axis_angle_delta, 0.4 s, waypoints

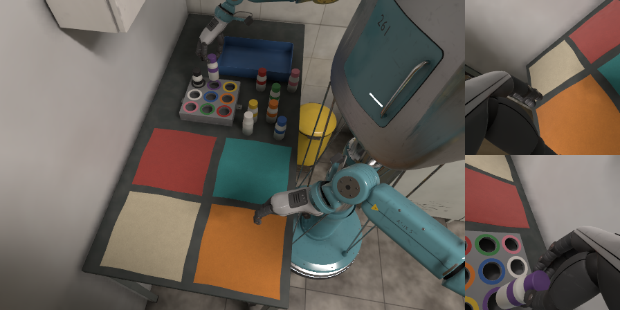R 395 -464 178, 0 1 -100, 94 33 0, 24, tips 15 27 124, 22 66 125, 4 67 125. L 334 170 203, 0 0 -100, -98 19 0, 96, tips 15 12 123, 21 -106 124, 4 -106 125. Base. Camera 506 400 885, -11 -53 -84, -98 21 0

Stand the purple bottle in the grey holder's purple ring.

right position: -0.1 0.0 -2.8; rotation: -0.53 -0.82 -0.22 0.3; gripper: 0.9; thumb: 0.1 1.3 -0.3; index: -0.1 -0.9 -0.3; middle: 0.0 -0.4 -0.1
left position: 0.0 0.0 0.0
base: 0.0 0.0 0.0
